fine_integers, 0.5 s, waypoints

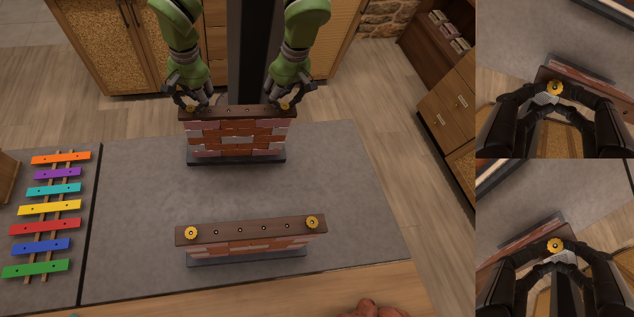R 584 -69 266, 0 0 -100, -22 -98 0, 23, tips 18 -18 146, 18 21 147, -18 7 143, -18 -7 142. L 523 156 266, 0 0 -100, 60 -80 0, 23, tips 18 19 146, 18 -20 146, -18 -7 142, -18 7 142. Base. Camera 999 124 782, -47 -8 -88, -21 98 2
58443,-6926,26606,31207,-3454,6,2308,1848,-1847,14640,1842,2062,14705,-1842,714,14264,-1842,-697,14238,52304,15638,26579,29799,9890,9,2318,1839,1941,14628,1842,-1977,14625,-1842,-722,14192,-1842,664,14205,0,0,0

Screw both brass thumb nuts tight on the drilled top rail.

58956,-8660,26528,29039,11950,-2,4021,1845,-2829,14648,1842,2710,14646,-1842,2315,14590,-1842,-2297,14564,53892,14944,26534,21215,23178,-66,3866,1837,2705,14667,1842,-2769,14616,-1842,-2290,14587,-1842,2344,14602,-18,-4,0
